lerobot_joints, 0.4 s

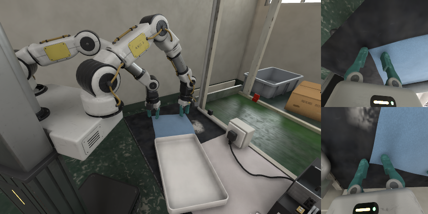R joints 24 56 -10 93 15 33 79, 429 -407 16, -2 1 -100, -86 52 2, 30. L joints -53 68 5 67 -5 44 53, 348 -249 16, 0 -2 -100, -10 -100 2, 30. Torso joints 635. Camera -322 -505 522, 81 26 -53, 31 -95 0
{"right_j1.pos": 24.1, "right_j2.pos": 56.3, "right_j3.pos": -9.5, "right_j4.pos": 92.6, "right_j5.pos": 14.6, "right_j6.pos": 33.4, "right_j7.pos": 79.2, "right_grip.pos": 41, "left_j1.pos": -53.0, "left_j2.pos": 67.9, "left_j3.pos": 4.5, "left_j4.pos": 66.9, "left_j5.pos": -5.1, "left_j6.pos": 44.2, "left_j7.pos": 52.8, "left_grip.pos": 41, "t1.pos": 635.1}

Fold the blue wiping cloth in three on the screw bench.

{"right_j1.pos": 24.2, "right_j2.pos": 56.7, "right_j3.pos": -9.4, "right_j4.pos": 92.9, "right_j5.pos": 14.7, "right_j6.pos": 32.9, "right_j7.pos": 79.0, "right_grip.pos": 20, "left_j1.pos": -53.3, "left_j2.pos": 69.2, "left_j3.pos": 4.6, "left_j4.pos": 65.0, "left_j5.pos": -5.0, "left_j6.pos": 44.7, "left_j7.pos": 52.8, "left_grip.pos": 28, "t1.pos": 634.4}
